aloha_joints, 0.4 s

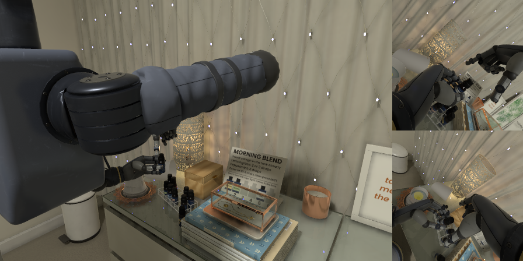R joints 99 20 -105 120 53 -67 83, 446 39 241, 0 -1 -100, 89 46 0, 70, tips 15 -12 123, 15 103 125, 6 44 75, -10 41 66, -21 39 59. L joints 47 45 -109 115 110 66 27, 444 46 175, 44 -90 2, -89 -44 -7, 19, tips 15 -28 125, 22 -62 126, 4 -61 124, -12 -60 121, -28 -58 109. Torso joints 754. Base. Camera -145 -527 545, 78 55 -28, 57 -82 -1
[0.828, 0.790, -1.910, 2.005, 1.920, 1.156, 0.477, 0.19, 0.015, -0.028, 0.125, 0.022, -0.062, 0.126, 0.004, -0.061, 0.124, -0.012, -0.060, 0.121, -0.028, -0.058, 0.109, 1.731, 0.354, -1.839, 2.092, 0.933, -1.168, 1.454, 0.73, 0.015, -0.012, 0.123, 0.015, 0.103, 0.125, 0.006, 0.044, 0.075, -0.010, 0.041, 0.066, -0.021, 0.039, 0.059, 0.754, 0.000, 0.000, 0.000]

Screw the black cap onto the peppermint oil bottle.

[0.828, 0.790, -1.910, 2.005, 1.920, 1.156, 0.477, 0.04, 0.017, -0.056, 0.115, 0.021, -0.046, 0.121, 0.004, -0.055, 0.122, -0.011, -0.055, 0.120, -0.028, -0.058, 0.109, 1.702, 0.280, -1.835, 2.094, 0.878, -1.345, 1.675, 0.53, 0.015, 0.003, 0.124, 0.015, 0.088, 0.126, 0.006, 0.044, 0.075, -0.010, 0.040, 0.066, -0.021, 0.039, 0.060, 0.754, 0.000, 0.000, 0.000]
